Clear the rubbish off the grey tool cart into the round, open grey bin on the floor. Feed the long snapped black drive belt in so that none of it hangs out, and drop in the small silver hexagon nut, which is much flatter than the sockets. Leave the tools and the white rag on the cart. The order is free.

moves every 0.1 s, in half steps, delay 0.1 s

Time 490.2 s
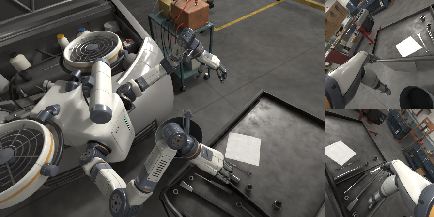C550 R517669322500600501597500474096t515488623i521606624m504606625r487607622l472604602e450660293 L531663422499600501404499527096t515512623i521394624m504394625r487393622l472396602e486667463

hold
Lm500502500
Li498500500m500519499r500511501l500502501
Li496500500m500544485r500542494l502524507
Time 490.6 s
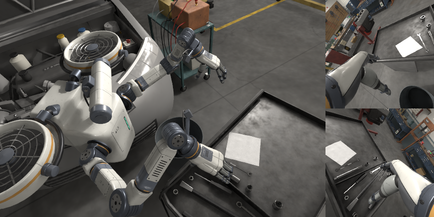C550 R517669322500600501597500474096t515488623i521606624m504606625r487607622l472604602e450660293 L531663422499600501404499527096t515512623i521394624m504398625r487395622l472396602e486667463

Li495500500m501556462r502564467l506554496
Lm502543456r503553448l507562468
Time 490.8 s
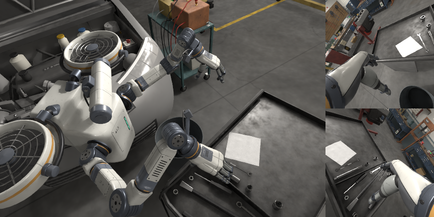C550 R517669322500600501597500474096t515488623i521606624m504606625r487607622l472604602e450660293 L531663422499600501404499527087t515512623i518395624m504426618r487421621l473409608e486667463

Li498500500m502519467r502525453l504539454
Lm501504486r501504475l501512464
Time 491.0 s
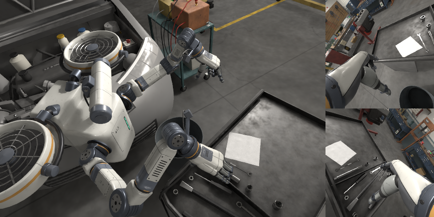C550 R517669322500600501597500474096t515488623i521606624m504606625r487607622l472604602e450660293 L531663422499600501404499527071t515512623i516396624m506456582r490460575l478462578e486667463

Lm501501494l501500485
Lt500499500i499501500m500500496r500500497l501500494
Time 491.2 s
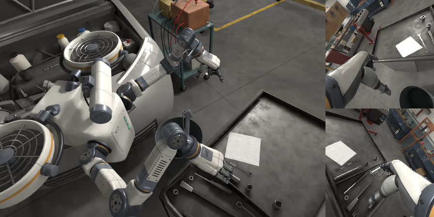C550 R517669322500600501597500474096t515488623i521606624m504606625r487607622l472604602e450660293 L531663422499600501404499527072t515512623i516395624m506456578r490460568l478461564e486667463

R500498498 L496504487502502500500t500489501i499511501
R503496493 L490512466508508502500t500488501m500500498e504494491
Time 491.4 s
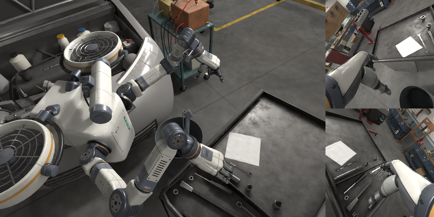C550 R517669322500600501597500474096t515488623i521606624m504606625r487607622l472604602e450660293 L531663422499600501404499527067t515509624i515398625m506456575r490460567l479461561e486667462

R505494487500500498500 L485522440514514503500t500485501i500515501e505486485
R505494485503500496500 L481528421516516503500t500487500i500513500e507476477
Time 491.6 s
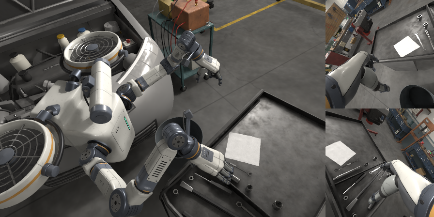C550 R518668320500600501597500474096t515488623i521606624m504606625r487607622l472604602e449660293 L529665416499600506405497532053t515500624i515407625m506456575r490460566l479461560e487666461

R506492481503500496500 L478532406518520503500t500487500i500513500e508468469
R509492477 L474534401520522504500t500487500i500512500e508460461
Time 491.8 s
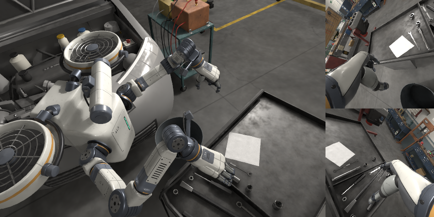C550 R518667319502600502597499474096t515488623i521606624m504606625r487607622l472604602e449660293 L527668409498599511407494536044t515494624i515414625m506456574r490460566l479461560e487664459

R509488475501500496500 L474534401520522502500t500488500i500511500e507460453
R509486473501500494500 L474536401520522502500t500495500i501506500l500500499e508460440
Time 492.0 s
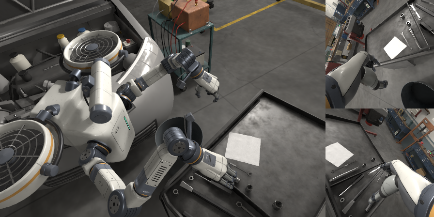C550 R519666316503600502597498474096t515488623i521606624m504606625r487607622l472604602e448660292 L524673396499598521412489545030t515485624i515423625m506456574r490460566l479461560e488658452

R510486469503500494500 L474536401520520504500t501481496i502519496m500500497r500499498l500500498e505460432
R512486468503500496500 L474536401520520504500t500498500i500502500m499500500r500499500l500500499e505466422
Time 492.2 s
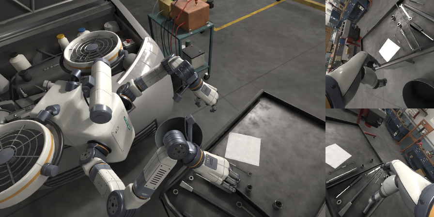C550 R521664312505600503597496474096t515488623i521606624m504606625r487607622l472604602e448659292 L521676385499596529416484551022t515480624i516428625m506456574r490460566l479461559e489653445

R512486468503500496500 L474534403520522504500t500501500m500500501e507480412
R512486470503500494500 L474536403520522504500t499506502m500500502r500500501l500500501e505490403
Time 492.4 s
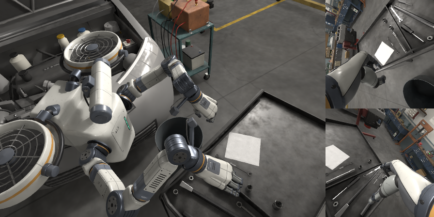C550 R522663310506600504596495474096t515488623i521606624m504606625r487607622l472604602e448659292 L519679377500594535419480555015t516475623i516433624m506457573r490460565l478461559e489652440

R512486472503500494500 L474536403520520504500e499500400
R512488472501500494500 L474536403520520502500e492506395
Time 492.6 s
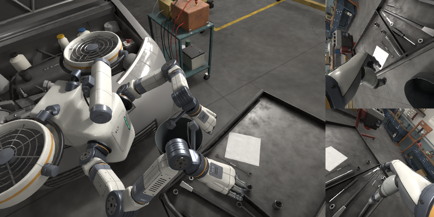C550 R523661306508600506596494474096t515488623i521606624m504606625r487607622l472604602e447659291 L515684365502590544425473560022t515479624i515428625m506456575r490460566l478461559e490650424

R509488475501500496500 L472540403520522502500e484510393
R509490477501500496500 L474544403520522504500e472508393
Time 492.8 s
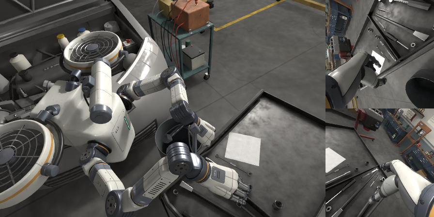C550 R525660303510599506596492474096t515488623i521606624m504606625r487607622l472604602e447658292 L512688354505586550431467564022t515479625i515428625m506456575r490460566l478461560e488651412

R508490481 L478554422516520503500e476516414
R505492483500500498500 L484570444514516501500e485530440
